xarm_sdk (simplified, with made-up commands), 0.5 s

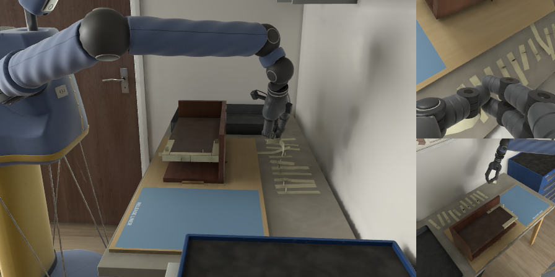R 947 -242 226, 2 48 -88, 51 75 42, 0, tips 0 -6 176, 15 4 177, -15 5 178. Base. Camera 815 -1462 649, -6 94 -34, 100 7 0
arm.set_servo_cartesian([947.2, -241.7, 225.6, 154.7, -13.3, 151.9])
arm.set_gripper_position(0)
arm.move_thumb(0.0, -5.7, 175.6)
arm.move_index(15.2, 4.3, 177.4)
arm.move_middle(-15.2, 5.0, 178.1)
base.move(0.0, 0.0, 0.0)

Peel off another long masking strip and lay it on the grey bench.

arm.set_servo_cartesian([1038.2, -268.6, 157.7, 153.6, -23.7, 140.6])
arm.move_thumb(0.0, 1.3, 172.6)
arm.move_index(15.2, -1.4, 175.2)
arm.move_middle(-15.2, -0.7, 175.9)
